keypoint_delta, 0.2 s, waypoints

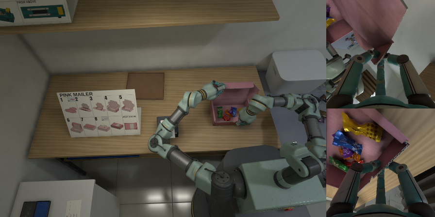R 406 1147 560, -11 99 4, 10 5 -99, 0, tips 0 -8 145, 4 4 145, -5 4 145. L 292 974 702, 81 26 53, -51 -12 85, 0, tips 0 6 145, 8 -5 147, -5 -2 145. Base. Camera 1192, -3 86 50, 100 4 0

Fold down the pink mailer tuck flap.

R499511501499499536505501459t500527480i468480468m532480468 L500537501478469542520494476t500474480i463521465m533519466 B500500500
